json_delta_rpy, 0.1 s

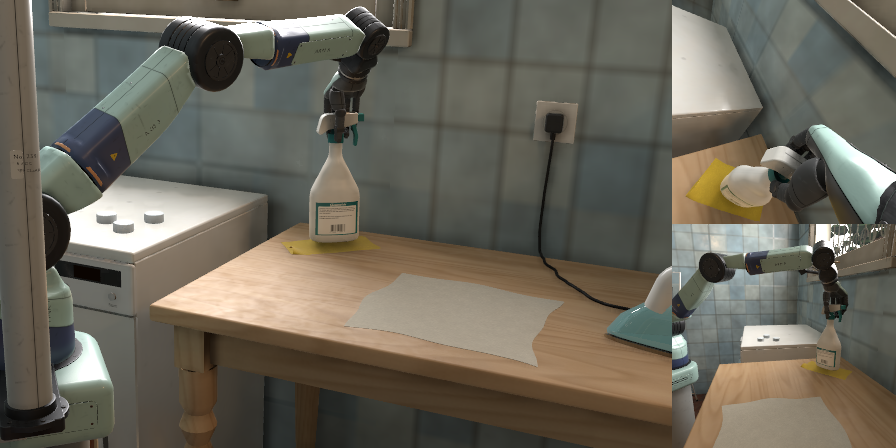R 375 -634 240, 0 0 -100, 99 -14 0, 25, tips 15 25 124, 21 66 126, 3 65 126, -12 59 122, -28 61 109. Camera -1139 32 489, 88 -39 -26, -40 -92 4

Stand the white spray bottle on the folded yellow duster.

{"arm": {"position": {"x": 0.9, "y": 0.5, "z": -2.3}, "grip": 0.10}}
